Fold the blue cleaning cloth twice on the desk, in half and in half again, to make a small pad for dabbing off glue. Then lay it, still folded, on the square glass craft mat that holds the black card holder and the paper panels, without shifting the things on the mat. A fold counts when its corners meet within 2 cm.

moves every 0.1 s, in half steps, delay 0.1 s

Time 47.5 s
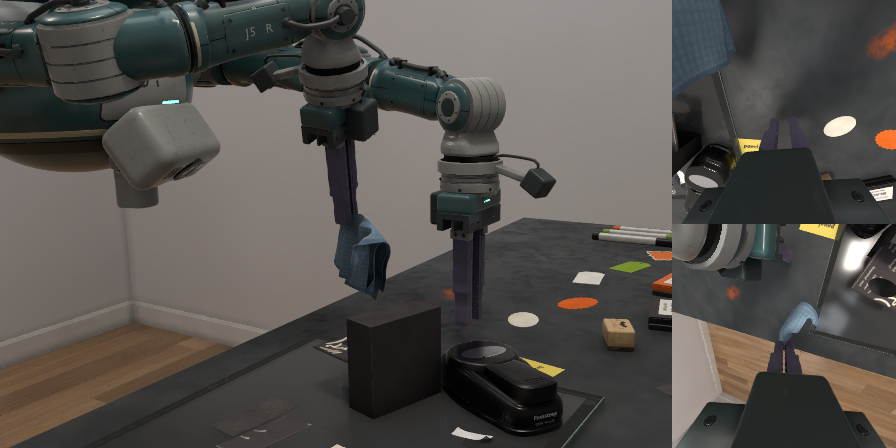C511 R501540452506594534447531421003e446492414 L534569446499600500559500581016e500499488

E475447
hold
hold
hold
hold
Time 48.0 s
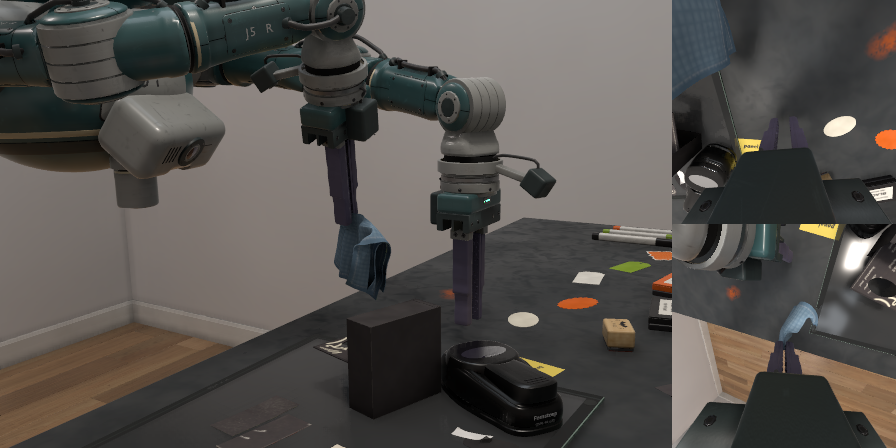C511 R501540452506594534447531421003e446492414 L534569446499600500559500581016e500499488

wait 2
R505502502504502494500 L514496516500500500540
R511506504507506486500 L525490532500500500540
R518510505513508479500e477518462 L537482549500500500540
R520512506515510476500 L540480555500500500540
R522512505518510472500 L540480556500500500540
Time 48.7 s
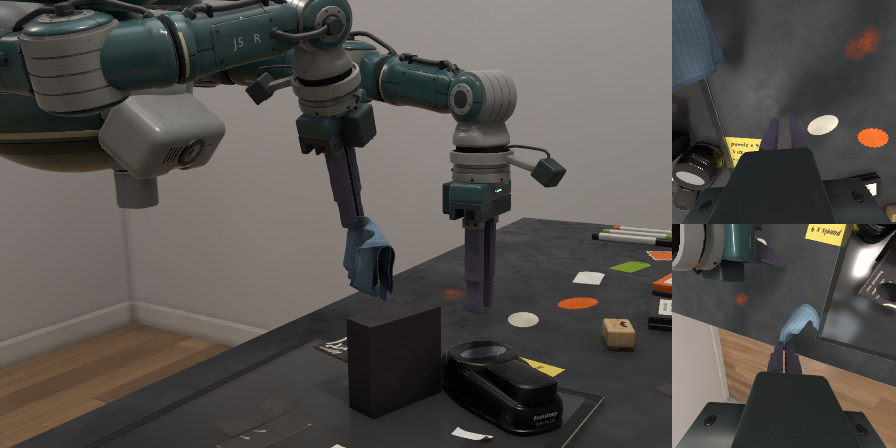C511 R504541453516591538448541425003e444495410 L540566453499600500559500581019e503499493

R525514506518512468500 L539482553500500500540
R528518505518512468500 L532486543500500500540
R530522504518512468500 L526490534500500500538
R534526502518512468500 L513494520
R535528500518512468500
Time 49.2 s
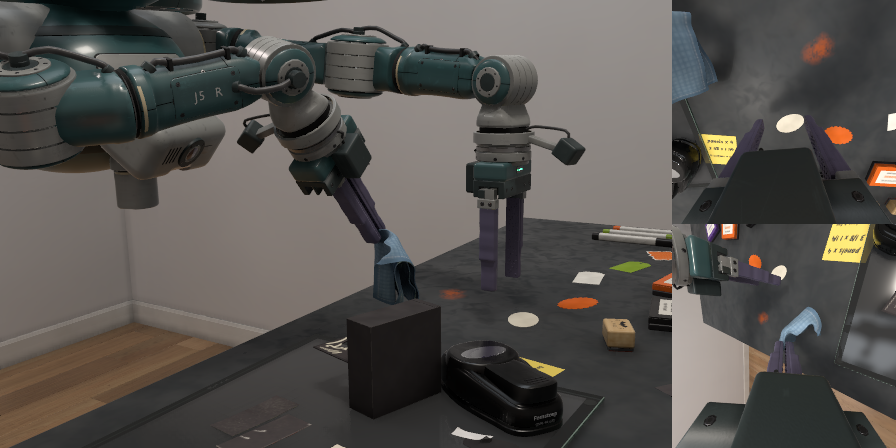C511 R510545454543576548455564438003e436505402 L548563464499600500559501581064e506497500

R532528499517512470500 L500500500
R530524498515512474500
R523520498511510480500
R519516498508506483500
hold
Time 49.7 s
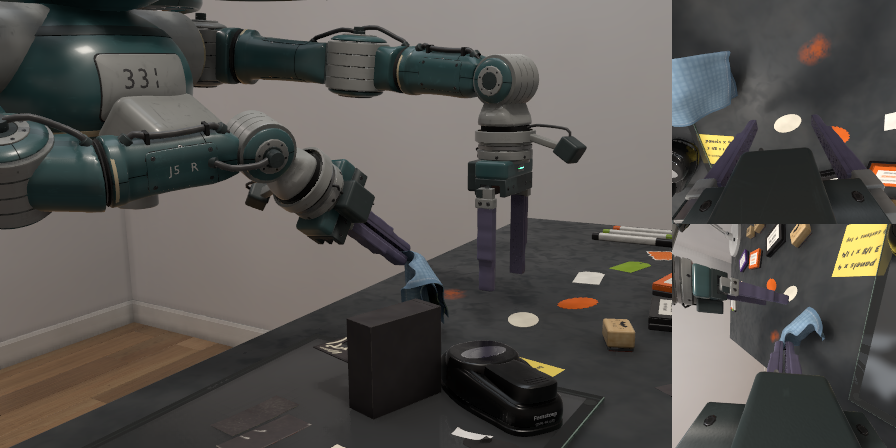C511 R517551454562558552466580451003e429517401 L548562464499600500559501581080e507497501

R504504498503502497500
R500500500
hold
hold
R496496500488488499500 L501494513501484502460
R490494498476474500500 L502486525499466503460e513486529
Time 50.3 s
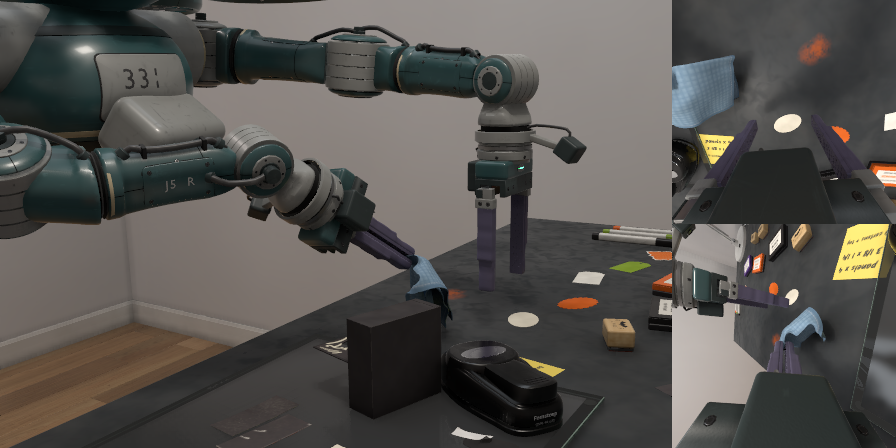C511 R518552454564556552468582453003e428519402 L548562464499600500559501581080e507497500

R488492497463462501500 L505480535500450504460e512482543
R486490498454454501500 L503478542500442504500
R482488495448450501500 L503478547499436507460
R481486496447446499500 L501476548499434507460
R485490496450442496500 L494480544499434507460
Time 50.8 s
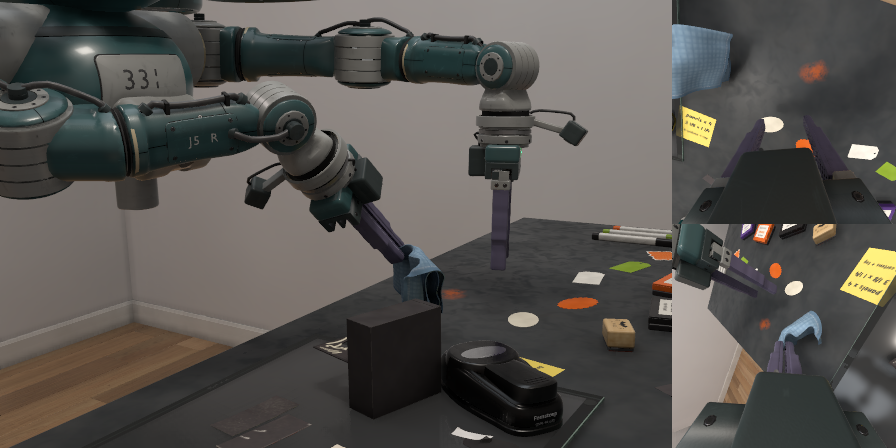C511 R515550453548572550488562422003e435509403 L549558472496600498521502598052e510493511

R490492498455438492500 L483486540501434506467
R496496500461436487500 L471492537501436506500
R498498501466434482500 L461496535499434507500
R501498502468432482500 L455500536499434507500
R501496502468432482500 L454502534499434507500e491496568
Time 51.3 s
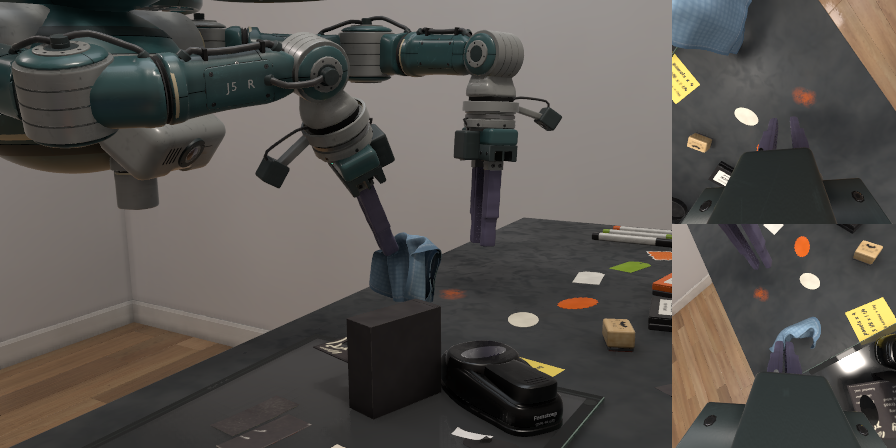C511 R513548452531586541537529412003e442501409 L544555482493600494466503594013e511492527

R501496502468432482500 L455502531499438507500e489490560
R503498501469432479500 L458500529499442507500e485494555
R506500504473430475500 L465500524499452507500
R511502506478432470500 L475500518501464506500
R515502509484430468500 L486500508500480504500
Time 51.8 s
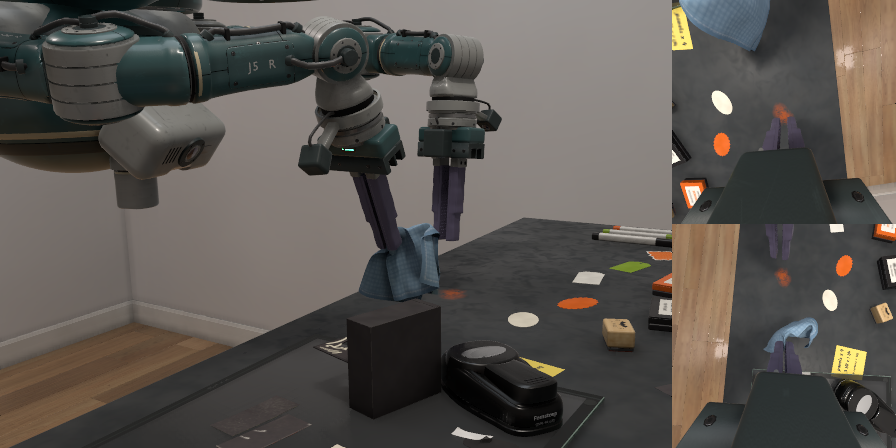C511 R513548453525591534583498444003e446497415 L534555490493599489425502566010e507491542

R517502508485432467500 L495500502501492502500
R516502511487430466500e502502504
R516502511486432464500
R518502512487432462500
R521504513488434459500
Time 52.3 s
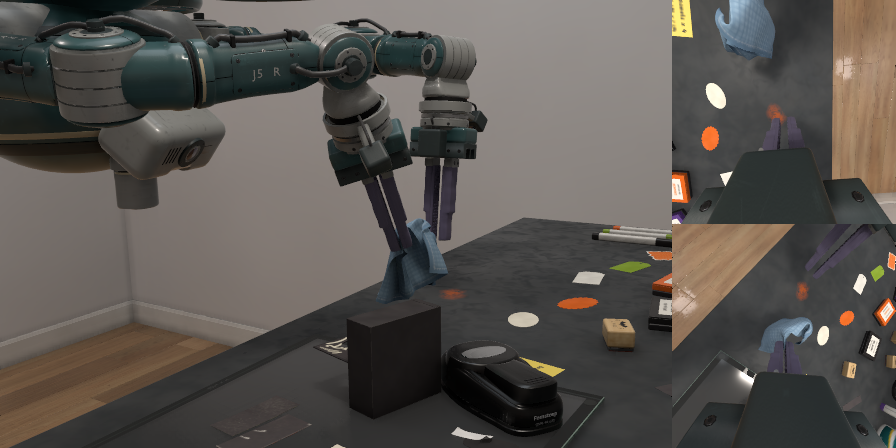C511 R517548455529588538595469500003e447498417 L532555491492599489419500558010e506492544

R525506517493438455500
R526508519495444450500
R526508519500450450500
R525506517499454454500
R522504514501462462500
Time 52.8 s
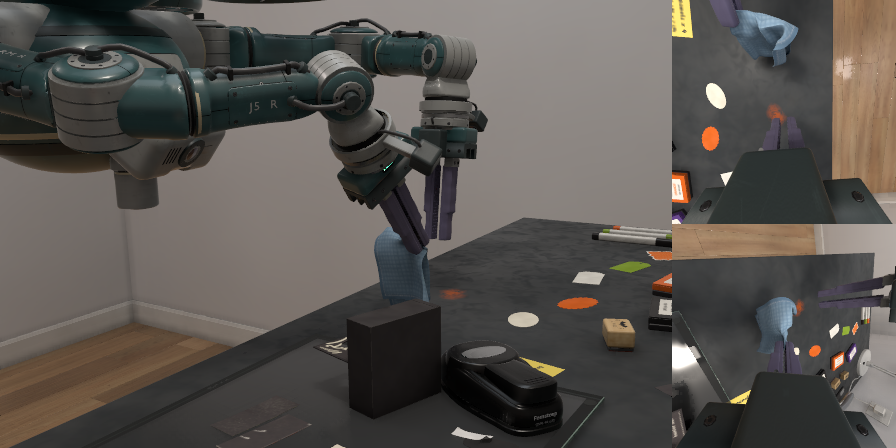C511 R523550460539578550565439545002e446504417 L532555491492599489419500559010e507492544

R516504512500472471500 L501500502
R508504508500484485500
R503500503499494494500
hold
hold
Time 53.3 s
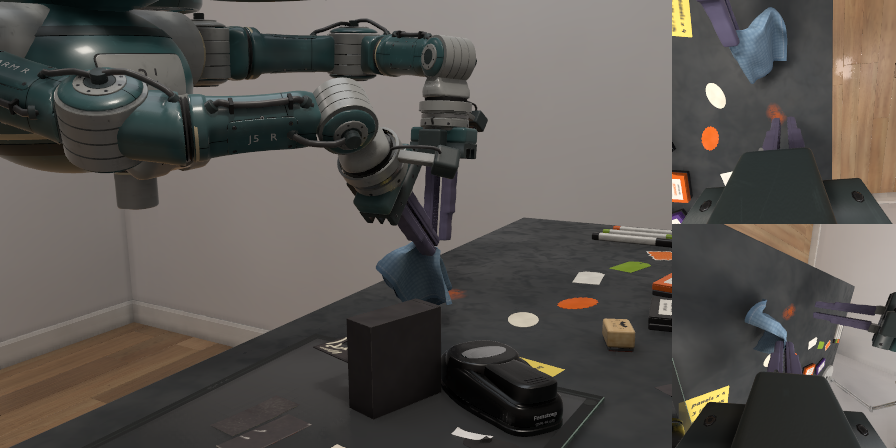C511 R526551462542569558541428556002e446508419 L532555491492599489419500559010e506492544

hold
hold
hold
hold
hold
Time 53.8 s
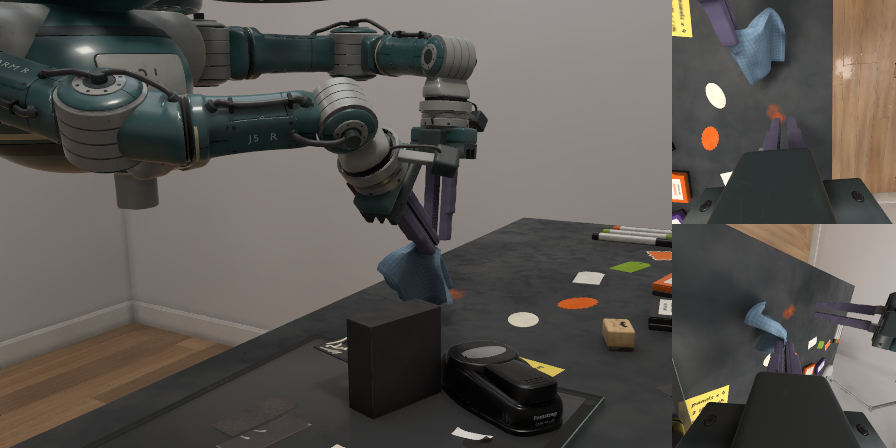C511 R526551462543569558541428556002e446508419 L532555491492599489419500559010e506492544

hold
R497500499499504507500 L500500500500500500540
R497498497497510512500 L500500500500500500540
R495496498496516519500 L500500500500500500540
R494496496496520521500 L500500500500500500540
R494496496495522524500 L500500500500500500540
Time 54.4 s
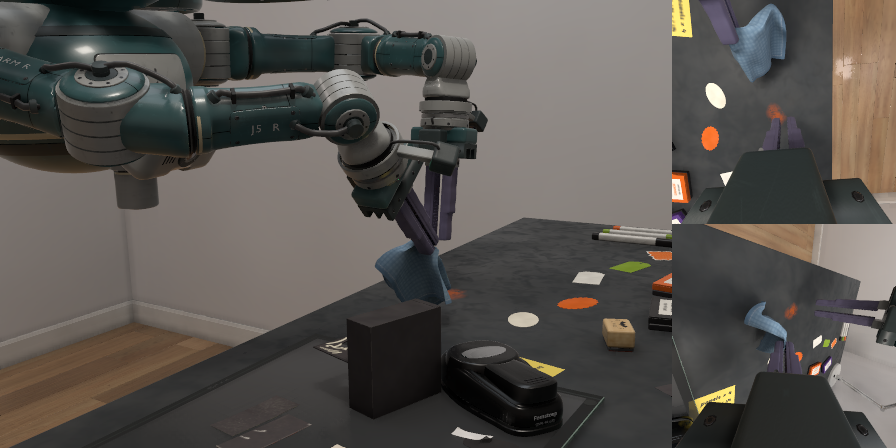C511 R526550462541573555549432555002e446506420 L532555491492599489419500559011e506492544

R493496494495522524500 L500500500500500500540
R494496496495522524500 L500500500500500500540
R492498497495522524500
R492496497495522524500
R494496496495520522500
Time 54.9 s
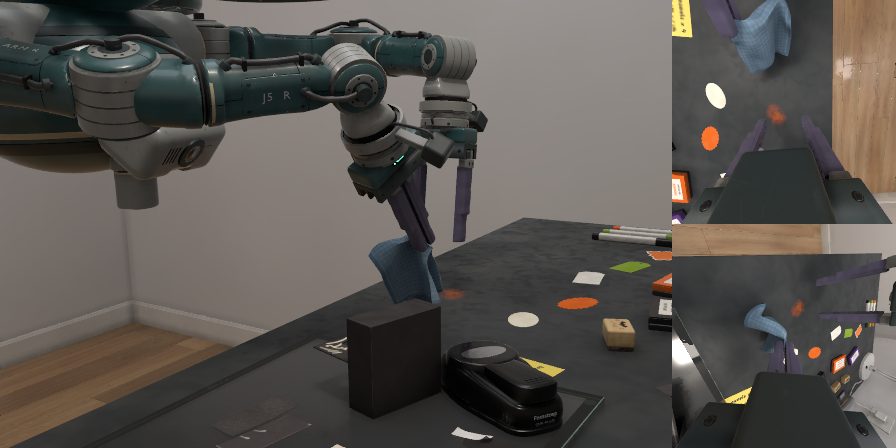C511 R524549461535582546569444546002e449501423 L532555491492599489419500559052e506492544

R495496498496518519500
R495498498496514515500
R497500499498508510500
R499500498
hold
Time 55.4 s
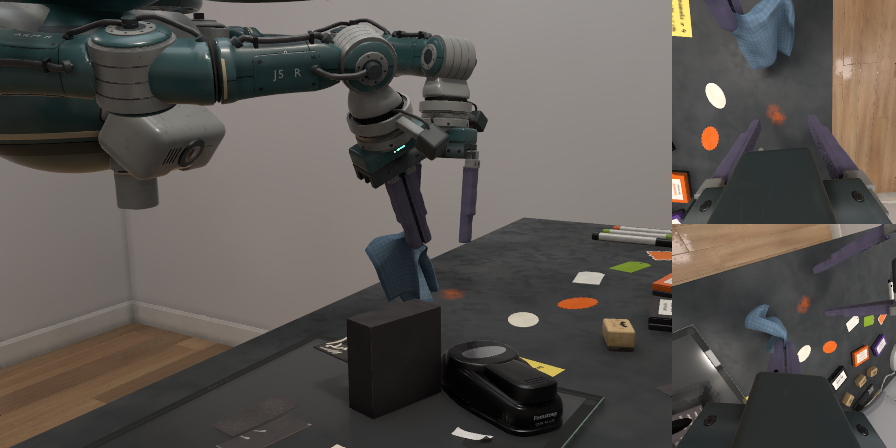C511 R523549460527589538584459536002e451496430 L532555491492599489419500559069e506492544

hold
hold
hold
hold
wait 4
R502500505502498490500
